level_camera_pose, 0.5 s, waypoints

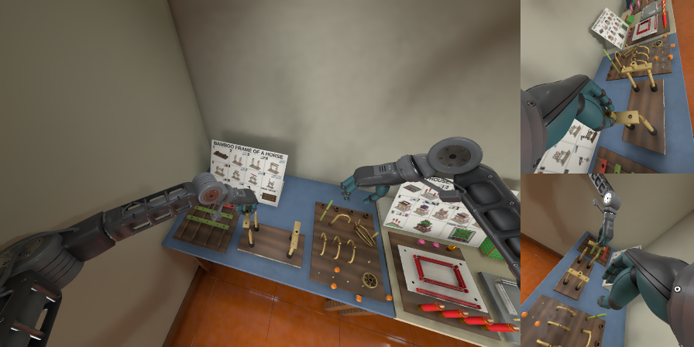R 286 437 274, 1 100 0, -94 1 33, 36, tips 15 21 124, 24 73 126, 7 72 126, -10 40 66. L -51 608 322, 1 100 1, -92 1 -38, 11, tips 14 -33 125, 24 -57 126, 6 -60 125, -10 -42 58. Base. Camera 856, 0 76 65, 100 0 0
R571609319501600500406501533036t500500500i500500500m500500500r500500500 L487652331501600501408501462011t500500500i500500500m500500500r500500500 B500500500

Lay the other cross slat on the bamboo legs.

L492658329501600501403501475000t500494498i500503499m500502499r500501501
